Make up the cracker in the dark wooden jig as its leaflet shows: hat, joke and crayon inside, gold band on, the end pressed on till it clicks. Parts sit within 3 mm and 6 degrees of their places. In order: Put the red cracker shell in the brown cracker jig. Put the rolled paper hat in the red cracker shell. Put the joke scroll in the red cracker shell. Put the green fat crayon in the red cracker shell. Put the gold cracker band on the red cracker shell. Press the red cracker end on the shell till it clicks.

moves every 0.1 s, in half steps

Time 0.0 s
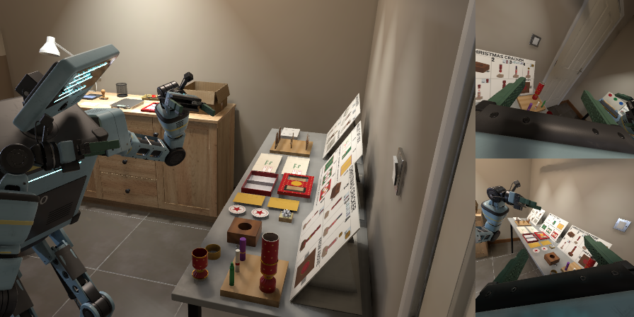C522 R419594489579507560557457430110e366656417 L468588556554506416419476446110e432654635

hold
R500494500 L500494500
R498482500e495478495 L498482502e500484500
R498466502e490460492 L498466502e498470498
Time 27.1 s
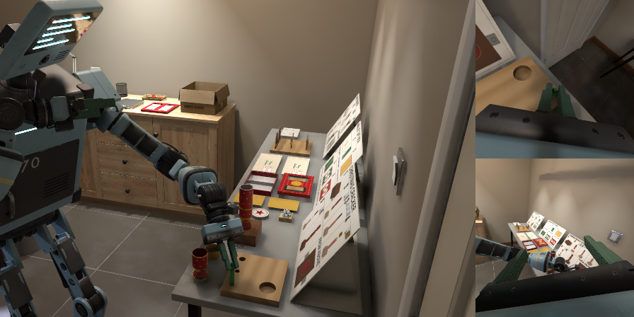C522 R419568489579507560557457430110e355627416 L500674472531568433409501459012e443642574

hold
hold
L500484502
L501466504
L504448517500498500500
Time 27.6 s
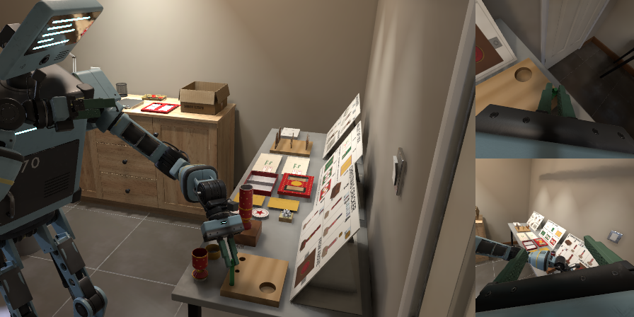C522 R419568489579507560557457430110e355627416 L500671472531568433409501459012e444641575

L507438534500494500500
L510432557500488500500
L513432574500484502500
L513434583500482502500
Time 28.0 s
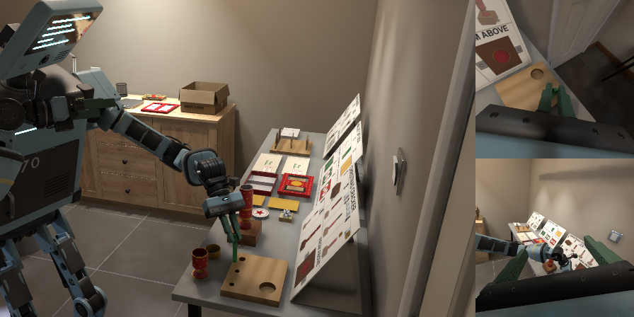C522 R419568489579507560557457430110e355627416 L502656484536568436413501451012e446638585

L515436583500482500500
L515436583500484500500
L513434583500484502500
L513434583500482502500
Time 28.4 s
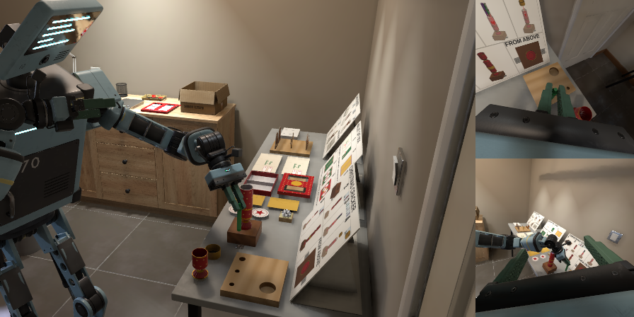C522 R419568489579507560557457430110e355627416 L505642503544567441420500440012e447633599

L513434583500482500500
L513438585500482500500
L514446589500480500500
L512460595500476500500
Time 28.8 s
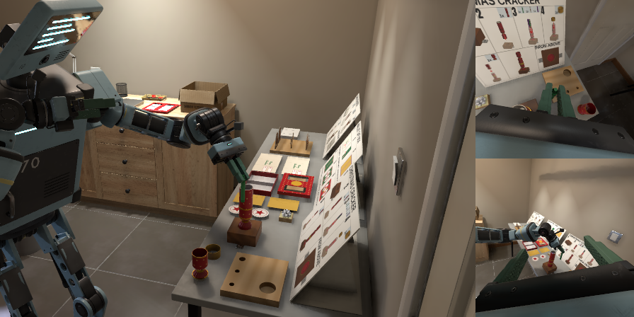C522 R419568489579507560557457430110e355627416 L508628522552567448429500429012e447626611

L511474594500476500500
L509486573500480500500
L504496546502486500500
L501500523
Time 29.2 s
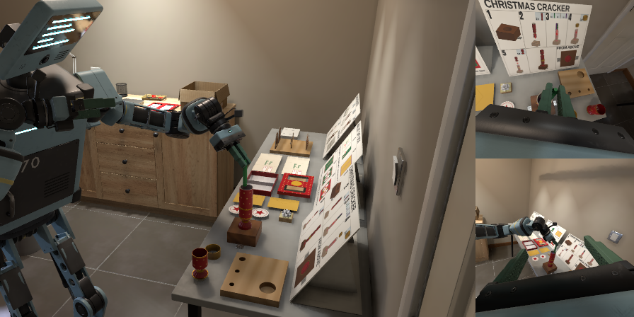C522 R419568489579507560557457430110e355627416 L509625538560567456441500419012e443621623

L501500506500498500500
hold
hold
L500510500
